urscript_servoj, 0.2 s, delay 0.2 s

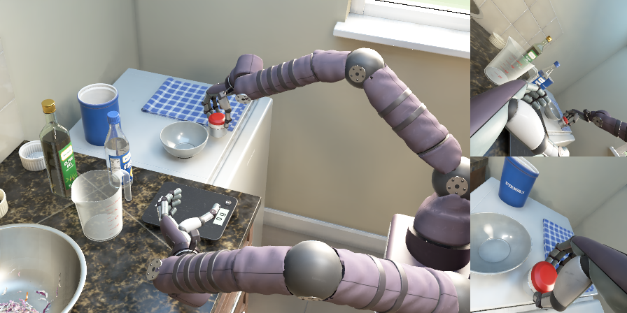R joints 2 45 -16 74 -38 25 41, 764 -434 926, 0 0 -100, 89 -45 0, 55, tips 15 7 140, 21 77 141, 4 76 141, -12 69 136, -27 72 121. L joints 23 45 17 87 80 56 -47, 653 47 1030, -13 -99 0, -99 13 0, 90, tips 15 11 139, 21 -94 140, 3 -95 140, -13 -95 136, -27 -97 120. Torso joints 505. Camera 263 1020 2008, 23 -75 -63, -95 -31 3
servoj([0.0302, 0.7845, -0.2792, 1.2949, -0.6639, 0.4352, 0.7231]) # right
rq_move(133) # right
set_thumb([0.015, 0.007, 0.140]) # right
set_index([0.021, 0.077, 0.141]) # right
set_middle([0.004, 0.076, 0.141]) # right
set_ring([-0.012, 0.069, 0.136]) # right
set_little([-0.027, 0.072, 0.121]) # right
servoj([0.3933, 0.7914, 0.2901, 1.5181, 1.4009, 0.9740, -0.8270]) # left
rq_move(53) # left
set_thumb([0.015, 0.011, 0.139]) # left
set_index([0.021, -0.094, 0.140]) # left
set_middle([0.003, -0.095, 0.140]) # left
set_ring([-0.013, -0.095, 0.136]) # left
set_little([-0.027, -0.097, 0.120]) # left
set_torso([0.505])

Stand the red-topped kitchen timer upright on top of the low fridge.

servoj([0.0322, 0.8154, -0.2981, 1.2980, -0.6663, 0.3983, 0.7396]) # right
rq_move(167) # right
set_thumb([0.015, 0.028, 0.137]) # right
set_index([0.020, 0.062, 0.138]) # right
set_middle([0.005, 0.068, 0.139]) # right
rq_move(52) # left
set_index([0.021, -0.095, 0.140]) # left
set_middle([0.004, -0.094, 0.141]) # left
